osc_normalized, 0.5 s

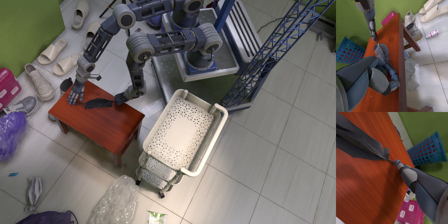R 844 63 350, -1 -19 -98, 68 72 -14, 25, tips 47 87 62, 22 121 81, 4 130 85, -14 118 87. L 629 174 354, -7 0 -100, -99 15 7, 0, tips 15 -31 90, 16 -42 92, 5 -38 54, -8 -36 48. Camera 794 878 1842, -25 -35 -90, -95 28 16

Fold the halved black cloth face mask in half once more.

[0.000, 0.000, 0.000, 0.000, 0.000, 0.000, 0.75, 0.000, 0.000, 0.000, 0.001, 0.001, -0.002, -0.002, -0.013, 0.005, 0.001, 0.008, -0.009, 0.068, -0.015, 0.000, 0.000, 0.000, 0.000, 1.00, 0.000, 0.000, 0.000, 0.000, 0.000, 0.000, 0.000, 0.000, 0.000, 0.000, 0.000, 0.000]
